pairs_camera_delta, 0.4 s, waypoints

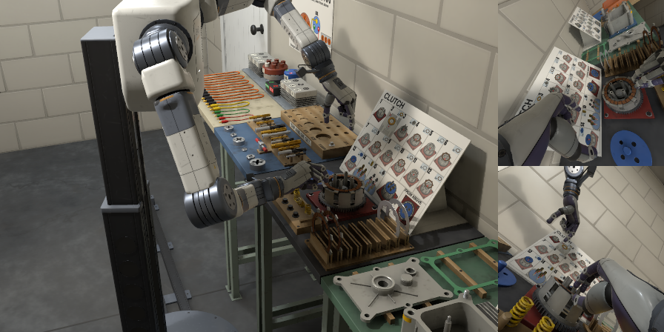R 211 47 1612, 82 33 47, 46 -87 -19, 9, tips 15 34 125, 24 59 125, 6 59 125, -10 41 61, -22 40 55. L 279 -134 1715, 3 89 46, -76 -29 59, 50, tips 15 -2 125, 15 -92 126, 7 -43 74, -10 -41 66, -22 -39 59. Base. Camera 1746, -2 -89 -46

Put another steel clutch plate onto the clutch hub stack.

R: position x=+2 y=-1 z=+1 grip=-1 thumb thumb_x=-1 thumb_y=+0 thumb_z=+0 index index_x=+0 index_y=+0 index_z=+0 middle middle_x=+0 middle_y=+0 middle_z=+0 ring ring_x=+0 ring_y=-1 ring_z=+4 little little_x=+1 little_y=-1 little_z=+4 | L: position x=+0 y=+0 z=+0 grip=+1 thumb thumb_x=-1 thumb_y=+1 thumb_z=+0 index index_x=+0 index_y=-1 index_z=+0 middle middle_x=+0 middle_y=+0 middle_z=-1 ring ring_x=+0 ring_y=+0 ring_z=+0 little little_x=+0 little_y=+0 little_z=+0
